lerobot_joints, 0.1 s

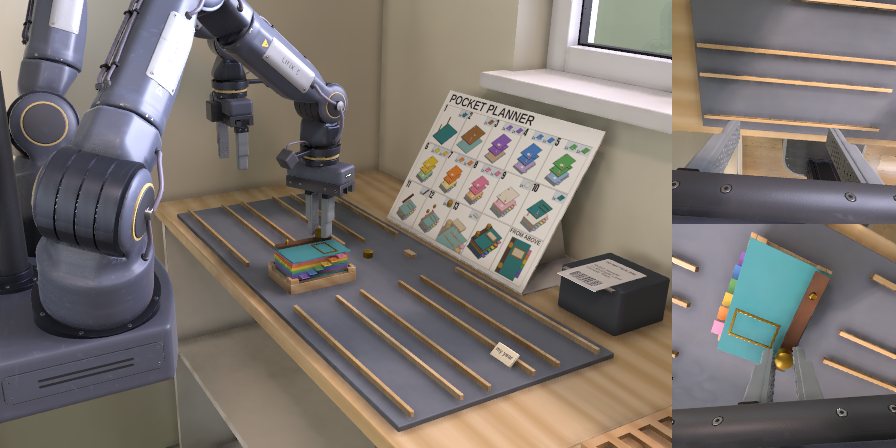R joints -54 62 -40 86 22 52 164, 475 31 86, -1 0 -100, -49 87 0, 17. L joints -1 18 -8 109 -22 53 7, 413 280 160, -1 0 -100, 1 -100 0, 85. Torso joints 480. Base. Camera -88 -1059 552, 45 82 -35, 88 -48 1
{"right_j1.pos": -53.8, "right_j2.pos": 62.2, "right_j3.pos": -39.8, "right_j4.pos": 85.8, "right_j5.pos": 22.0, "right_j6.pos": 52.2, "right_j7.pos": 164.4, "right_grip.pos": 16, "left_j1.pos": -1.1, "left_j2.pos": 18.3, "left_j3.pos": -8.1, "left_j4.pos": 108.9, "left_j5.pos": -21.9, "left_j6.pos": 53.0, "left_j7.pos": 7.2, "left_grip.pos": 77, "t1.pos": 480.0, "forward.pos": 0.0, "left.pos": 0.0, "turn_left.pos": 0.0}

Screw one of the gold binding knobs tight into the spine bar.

{"right_j1.pos": -53.9, "right_j2.pos": 62.2, "right_j3.pos": -39.8, "right_j4.pos": 85.9, "right_j5.pos": 22.1, "right_j6.pos": 51.8, "right_j7.pos": 164.5, "right_grip.pos": 29, "left_j1.pos": -1.1, "left_j2.pos": 18.3, "left_j3.pos": -8.1, "left_j4.pos": 108.9, "left_j5.pos": -21.8, "left_j6.pos": 53.0, "left_j7.pos": 7.1, "left_grip.pos": 77, "t1.pos": 479.9, "forward.pos": 0.1, "left.pos": -0.1, "turn_left.pos": 0.0}
